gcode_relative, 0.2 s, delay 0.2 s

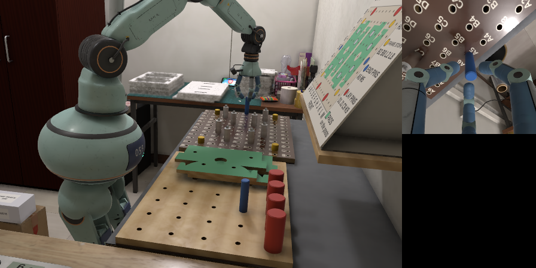R 420 451 976, -1 4 -100, -26 96 4, 33, tips 0 -24 147, 21 13 147, -21 12 147. Base. Camera 500 -1054 1311, -17 93 -32, 98 19 3

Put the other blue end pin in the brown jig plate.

G91 G1 X2.7 Y-43.7 Z7.2 A0.0 B0.0 C0.0 S33.0
